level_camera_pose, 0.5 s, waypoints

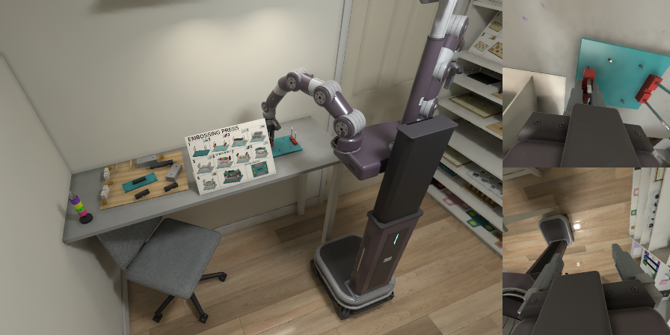R 939 764 1475, 0 100 0, 94 0 34, 94. L 53 1020 1440, 0 100 0, 94 0 33, 17. Base. Camera 1094, -3 65 76, 100 5 0
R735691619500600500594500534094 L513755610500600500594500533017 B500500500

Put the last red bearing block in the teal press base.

L513758610500600500594500534000
